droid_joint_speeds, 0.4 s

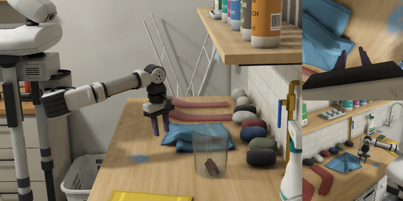R joints 80 100 -77 109 -75 92 -100, 675 -172 58, 8 7 -99, -75 -65 -11, 38. Torso joints 568. Camera 747 -1779 628, -6 96 -27, 100 6 -4

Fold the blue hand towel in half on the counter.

[0.01, -0.09, -0.12, 0.07, -0.12, -0.09, 0.00, 0.66, 0.000]
